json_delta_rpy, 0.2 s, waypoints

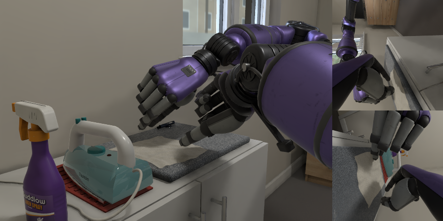R 945 -445 886, 61 -29 -74, 51 85 9, 13, tips 26 54 217, 27 109 219, 11 77 130, -18 71 116, -37 69 104. L 827 -297 879, 66 -45 -60, 57 82 0, 12, tips 26 -54 218, 27 -109 219, 11 -77 130, -17 -70 116, -37 -68 104. Camera 949 470 1112, -6 -98 -20, -100 7 -1

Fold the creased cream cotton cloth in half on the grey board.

{"right": {"position": {"x": -11.3, "y": -7.4, "z": -5.9}, "rotation": {"roll": -4.4, "pitch": -4.2, "yaw": 5.0}, "grip": 0.11, "thumb": {"thumb_x": 0.5, "thumb_y": -4.9, "thumb_z": 0.0}, "index": {"index_x": -0.5, "index_y": 5.8, "index_z": 0.0}, "middle": {"middle_x": -0.1, "middle_y": -0.3, "middle_z": -0.2}, "ring": {"ring_x": -0.1, "ring_y": 0.2, "ring_z": -0.1}, "little": {"little_x": 0.4, "little_y": 0.1, "little_z": 0.2}}, "left": {"position": {"x": -10.0, "y": -7.6, "z": -4.0}, "rotation": {"roll": -2.2, "pitch": -2.7, "yaw": -0.4}, "grip": 0.11, "thumb": {"thumb_x": 0.5, "thumb_y": 4.9, "thumb_z": 0.0}, "index": {"index_x": -0.5, "index_y": -5.9, "index_z": 0.0}, "middle": {"middle_x": -0.1, "middle_y": 0.7, "middle_z": -0.2}, "ring": {"ring_x": 0.0, "ring_y": 0.0, "ring_z": -0.8}, "little": {"little_x": 0.4, "little_y": 0.0, "little_z": 0.1}}}
